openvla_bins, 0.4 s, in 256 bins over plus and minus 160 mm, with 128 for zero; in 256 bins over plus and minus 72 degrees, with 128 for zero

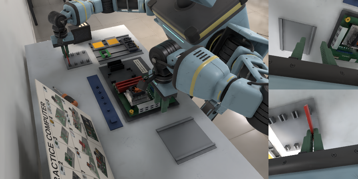R -376 -190 1254, 1 75 66, -92 28 -29, 5. L 93 52 796, 2 74 67, -40 -61 68, 39. Base. Camera 732, -2 -75 -66

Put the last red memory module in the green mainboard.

128 127 127 128 128 128 10 128 128 128 128 128 128 90 128 128 128
